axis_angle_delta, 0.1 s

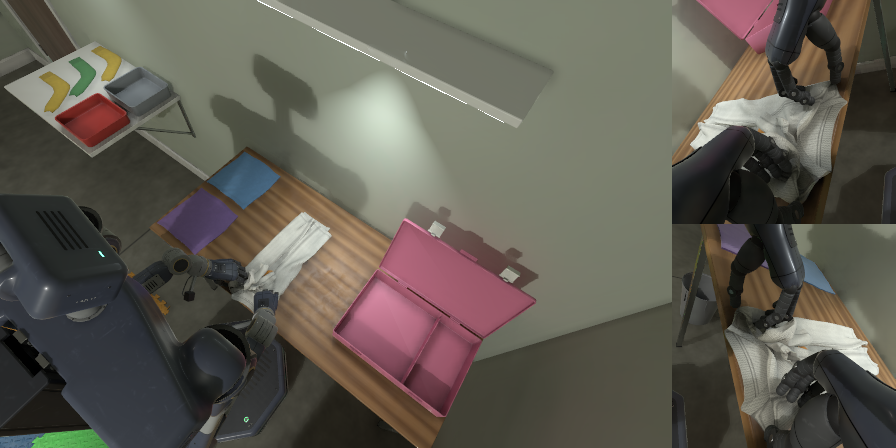R 262 -74 24, 2 2 -100, 71 70 3, 35, tips 15 22 124, 21 72 125, 4 72 125, -13 72 121, -28 74 109. L 264 75 24, 2 -2 -100, -71 71 -3, 34, tips 15 -22 124, 21 -71 125, 4 -72 125, -12 -72 122, -28 -74 109. Base. Camera 126 -399 1161, 43 25 -87, 59 -81 6

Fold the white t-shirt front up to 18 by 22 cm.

right position: 0.0 0.0 -0.8; rotation: 0.35 -0.93 -0.12 0.1; gripper: 3.5; thumb: 0.0 0.0 0.0; index: 0.0 0.0 0.0; middle: 0.0 0.0 0.0; ring: 0.0 0.0 0.0; little: 0.0 0.0 0.0
left position: 0.0 0.0 -0.9; rotation: 0.14 -0.94 0.30 0.1; gripper: 3.4; thumb: 0.0 0.0 0.0; middle: 0.0 0.0 0.0; ring: 0.0 0.0 0.0; little: 0.0 0.0 0.0
base: 0.0 0.0 0.0
